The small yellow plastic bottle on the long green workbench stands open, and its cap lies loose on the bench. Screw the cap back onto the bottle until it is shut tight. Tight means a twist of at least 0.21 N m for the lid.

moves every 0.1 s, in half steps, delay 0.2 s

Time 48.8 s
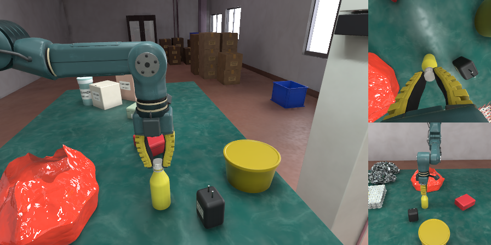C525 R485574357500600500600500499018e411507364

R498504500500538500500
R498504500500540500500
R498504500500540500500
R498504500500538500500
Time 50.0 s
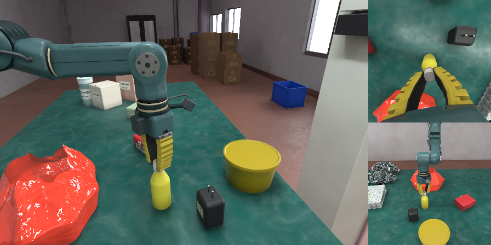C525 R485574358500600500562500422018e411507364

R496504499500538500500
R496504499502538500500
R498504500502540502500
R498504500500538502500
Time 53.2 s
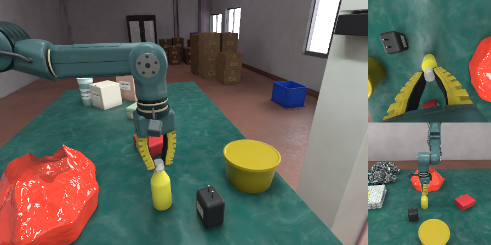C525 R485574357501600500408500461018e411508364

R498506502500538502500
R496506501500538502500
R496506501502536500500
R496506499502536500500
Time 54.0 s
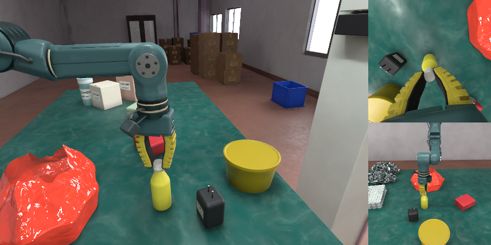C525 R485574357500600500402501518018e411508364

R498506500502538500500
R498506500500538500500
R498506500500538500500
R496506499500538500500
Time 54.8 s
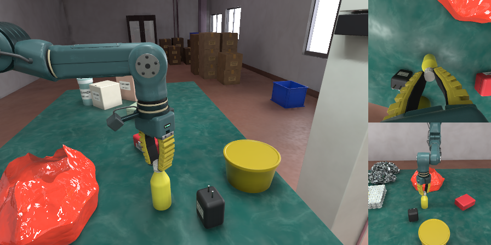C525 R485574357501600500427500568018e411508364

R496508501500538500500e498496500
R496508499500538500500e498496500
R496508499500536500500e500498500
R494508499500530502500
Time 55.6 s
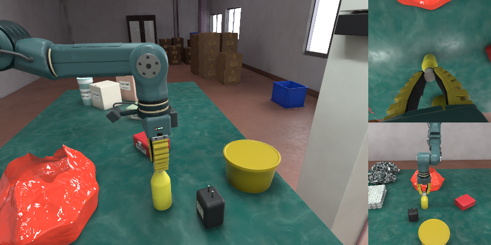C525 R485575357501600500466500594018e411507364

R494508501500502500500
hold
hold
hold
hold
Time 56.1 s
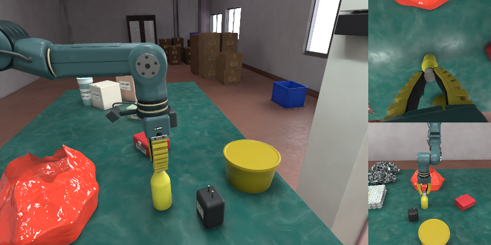C525 R485575357501600500468501595018e411507364

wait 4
R496506499
R496504499
R498502500
R498502498502500502530
hold
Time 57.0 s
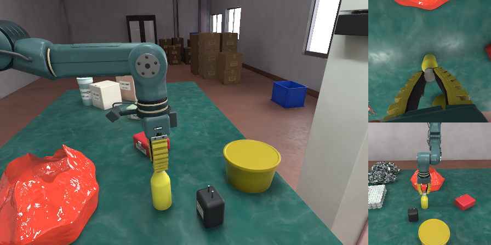C525 R485574357501600500468501595018e411507364

R500500500
hold
hold
hold
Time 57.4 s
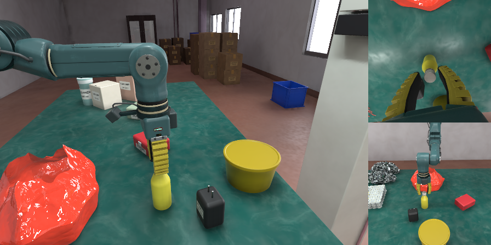C525 R485575357500600501468499595045e411507364

R500500500498496500500
R500500500500478500500
R498502500500456500500
R500500500500430500500
R500500502500408500500
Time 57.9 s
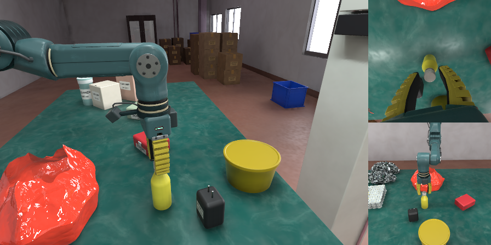C525 R485575357500600500461500592045e411507364

R500500500500400500500
R498500500500400500500
R500500500500400500500
R500500500500398500500
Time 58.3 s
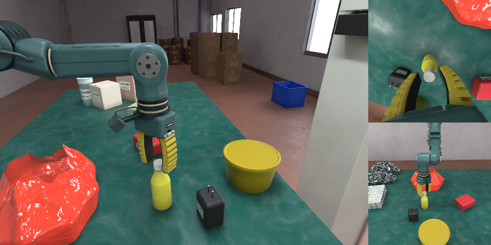C525 R485575357500600500414500550045e411507364

R500500500500398500500
R500500500500400500500
R502500500500400500500
R502500500500398500500
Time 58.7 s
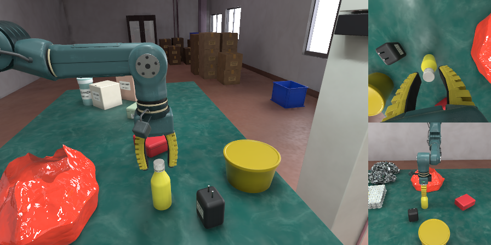C525 R485575357500600500403500475045e411507364

R500500498500398500500
R498500498500400500500
R500500500500400500500
R500500500500398500500
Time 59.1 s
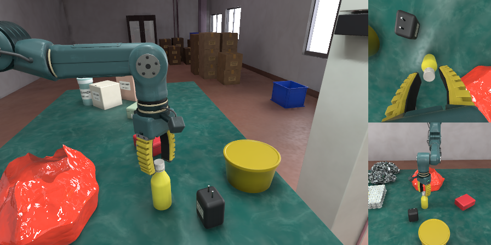C525 R485575357500600500448500414045e411507364

R500500500500398500500
R500500500500400500500
R500500502498400500500
R500500500498398500500
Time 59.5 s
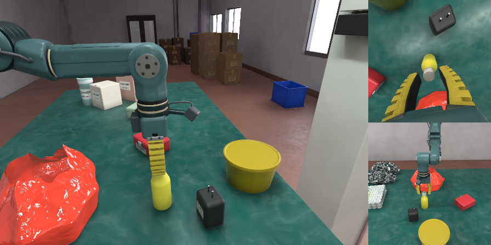C525 R485575357500600500523500403045e411507364

R500500500500398500500
R500500500500400500500
R500500500500400500500
R498502500500398500500
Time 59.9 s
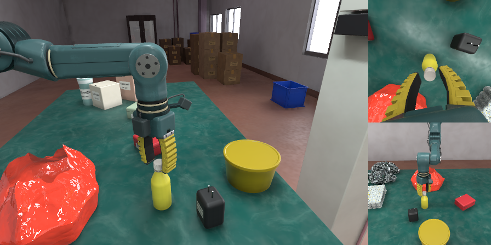C525 R485574357500600500585500447045e411508364

R500500500500398500500
R500500500500400500500
R502500500500400500500
R500500500500398500500
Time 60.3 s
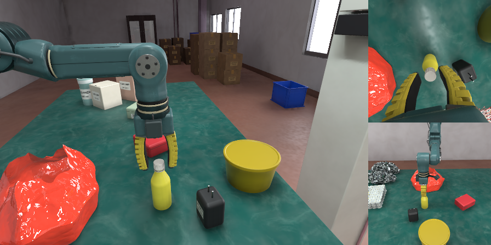C525 R485575357500600500598500522045e411508364

R500500500500398500500
R500500500500404500500
R500500500500422500500
R500500500500442498500
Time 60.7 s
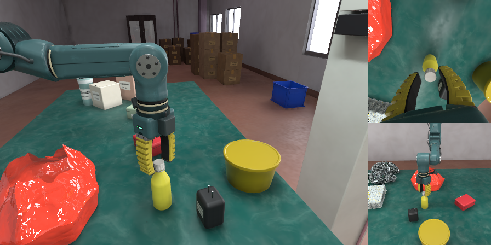C525 R485575357500600500554500584045e411508364

R500500500500468498500
hold
hold
R500500498500502500490
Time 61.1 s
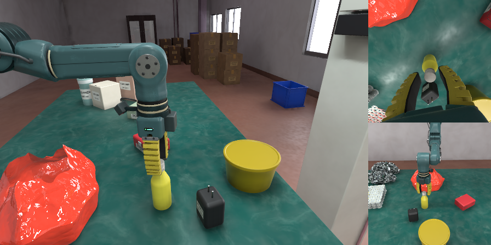C525 R485575357500600500512500599045e411508364

hold
hold
hold
R502500500500500500464
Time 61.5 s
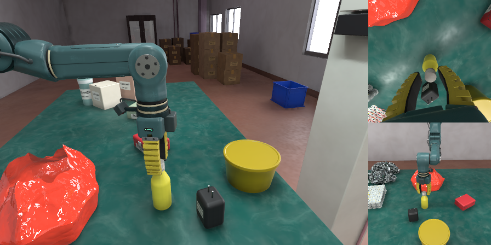C525 R485575357500600500512500599037e411508364

hold
hold
hold
hold
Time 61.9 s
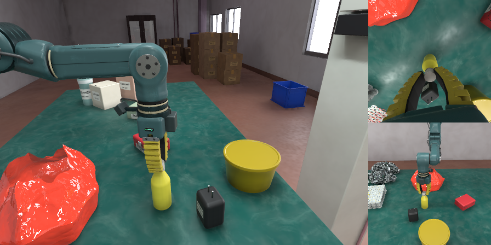C525 R485575357500600500512500599021e411508364

R498504502500508502500
R498506502500516502500
R498506500500526500500
R496508499500536500500
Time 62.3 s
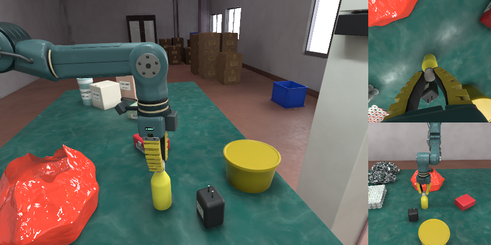C525 R485574357500600500515500599018e411508364

R496508499500538502500
R494510501500538502500
R494510501500540502500
R494512501502540502500
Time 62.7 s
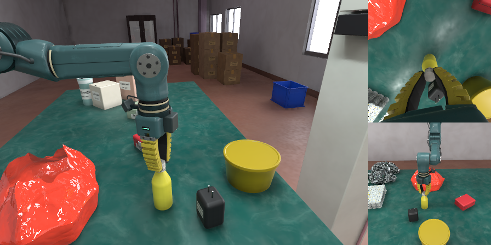C525 R486574357501600500537500593018e411508364

R496514499502538502500
R494514499500538502500
R494514501500540500500
R494514501500540500500
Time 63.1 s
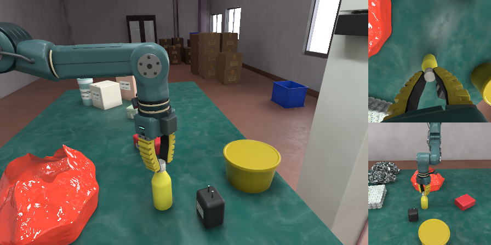C525 R486575357500600500562500578019e412508364

R494514499500540502500
R492514499500540502500
R492514499500538502500
R492514499502538502500
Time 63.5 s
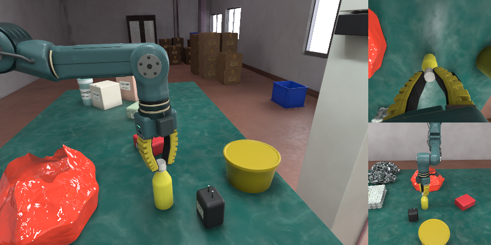C525 R486575357501600500582499557019e411508364

R490514500502540502500
R490514500501540504500
R490514500501538504500
R490514502502540502500
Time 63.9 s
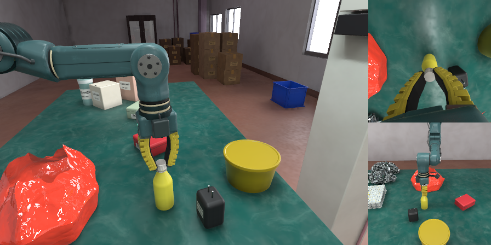C525 R486575357502600500595499531019e411508364

R490514502502540502500
R492514501502538502500
R492514501502540502500
R492514501502540502500
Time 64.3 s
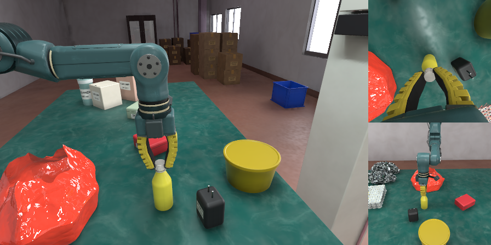C525 R486575357501600499600499502019e411508364

R494514501500540502500
R494514501500540502500
R492514501500540502500
R492514499500538502500
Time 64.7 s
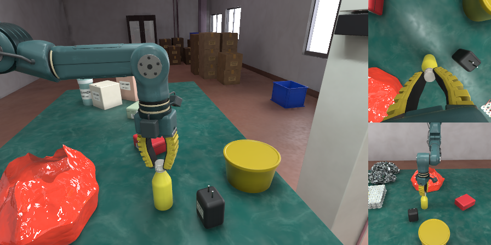C525 R486575357501600500596499474019e412508364

R492516499500538502500
R492516499502538502500
R490516500502532502500
R490516500500524502500
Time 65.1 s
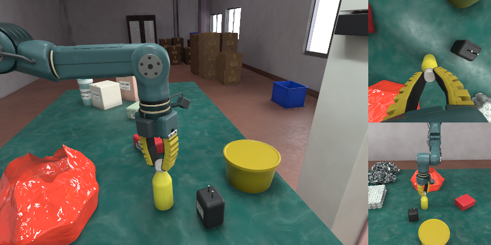C525 R486575357501600500585499448019e412508364

R490516500500514502500
hold
hold
hold
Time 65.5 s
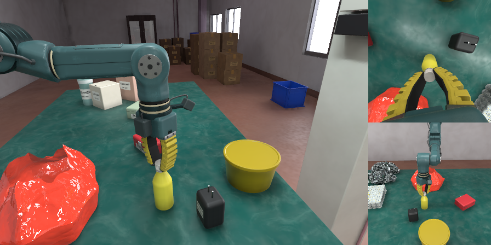C525 R486575357501600500575499434019e411508364

hold
hold
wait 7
R490518500500506502500
R488518500500514502500
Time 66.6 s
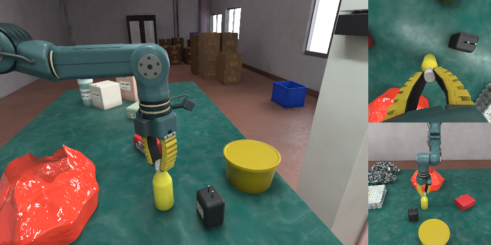C525 R486575357501600500574499433019e411508364

R488520500502522502500
R488522500502528502500
R488524502499530504500
R486524502499530504500
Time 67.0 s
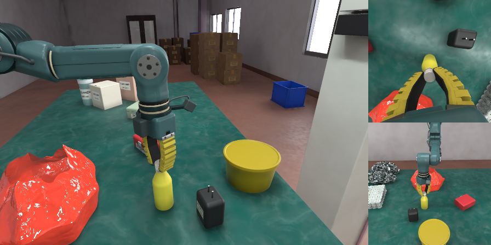C525 R486575357501600500566499425020e411508364

R486524500502532502500
R486524500502532502500
R488522502501532504500
R488522502501532504500
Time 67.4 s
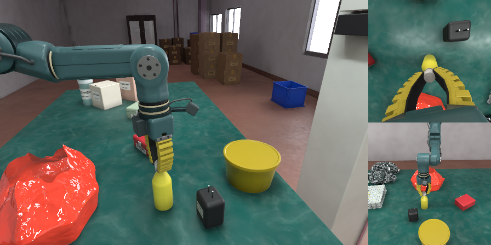C525 R486575357501600500548499412020e411508364

R488522500500532502500
R488522500500532502500
R488522500502530502500
R488522500502530502500
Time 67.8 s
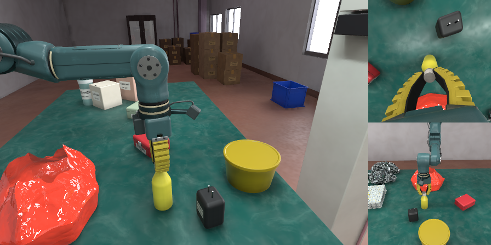C525 R486575357501600499527499404021e411508364

R488522500500526502500
R488522502500518502500
R488522502501510504500
R490522500501506504500
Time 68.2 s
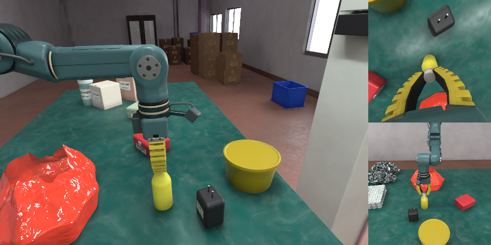C525 R486575357501600500509499400021e411509364

hold
R488522500
R488522500500502502500
R486524500500506502500
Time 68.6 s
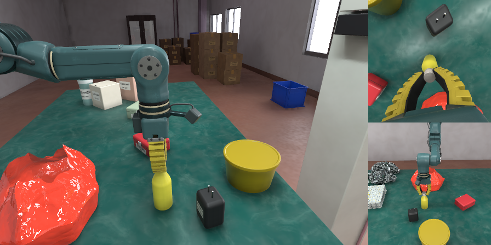C525 R486575357501600500506500400021e411509364

R484526501500512502500
R484528501502520502500
R484530499501526504500
R484530499501528504500
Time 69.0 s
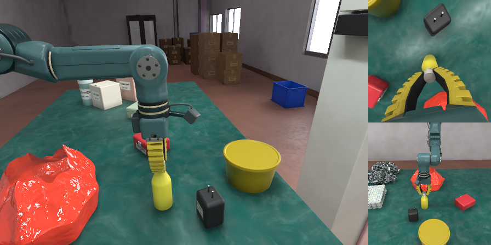C525 R486575358502600500500500400021e411509364

R482530501499528504500
R482530501499528504500
R484528501501528504500
R484528499501528504500
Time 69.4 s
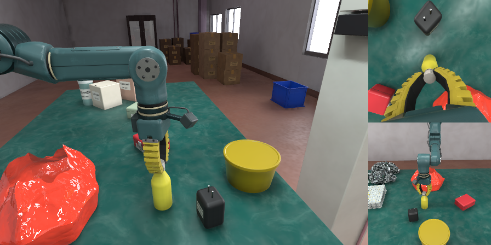C525 R485576358502600499481500402022e410509364

R484526499501530504500
R484526499500530502500
R486526500500528502500
R486526502501528504500
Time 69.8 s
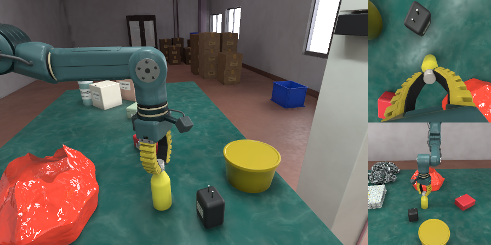C525 R485577357501600500461500408022e410509364

R486526502501528504500
R484526501501524504500
R486526502499516504500
R486526500499510504500
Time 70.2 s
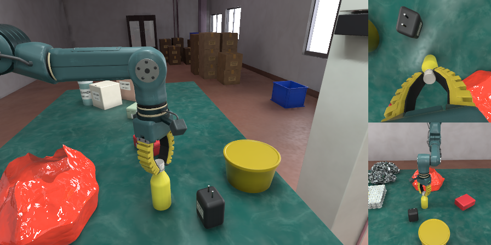C525 R485577358501600500445501417022e410509364

hold
hold
hold
R488522502
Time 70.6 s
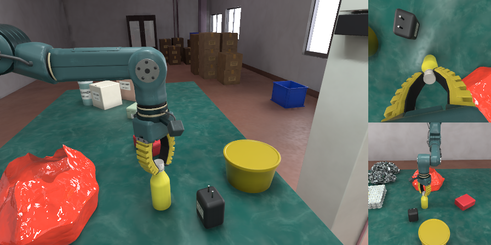C525 R485577357501600500440500420022e410509364

R488520502
R490518500
R492514501
R492512501
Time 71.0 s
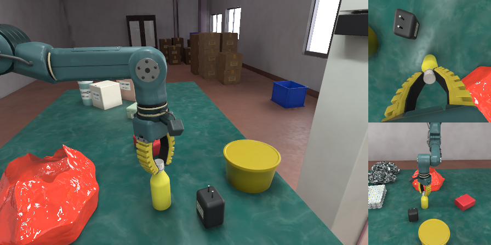C525 R485576358501600500440500420022e410509364

R492508499
R494506499
R496504499
R498502500
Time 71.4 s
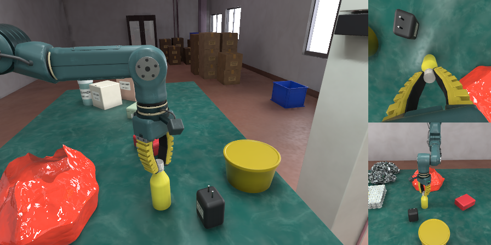C525 R485576357500600500440500420019e410509364

R498502500500500500525
hold
hold
hold
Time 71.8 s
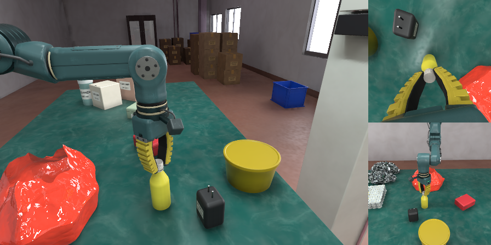C525 R484576357500600500440500420024e410509364

hold
R502496500
R502494500
R502492500
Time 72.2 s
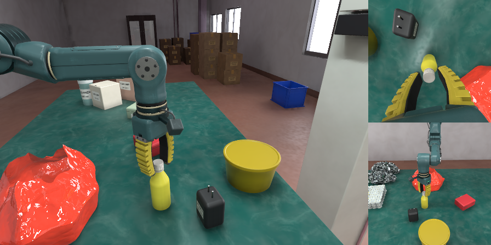C525 R484576357500600500440500420040e410509364

R500494500
R500494500
R498494500
hold
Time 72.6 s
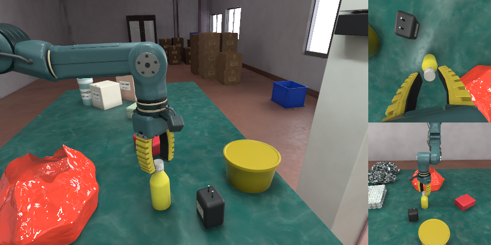C525 R485574357500600500440500420040e410508364

hold
hold
R500502500500500500460
hold
R500500500
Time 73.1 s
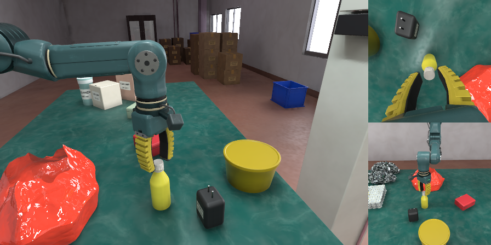C525 R485573357500600500440500420040e410508364

hold
hold
hold
R498506500
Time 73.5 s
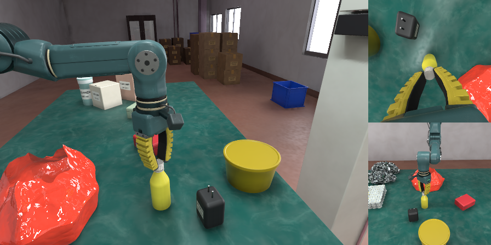C525 R485573357500600500440500420019e410508364

R498510502
R496514501502502502500
R492520501502506502500
R488526500500510500500
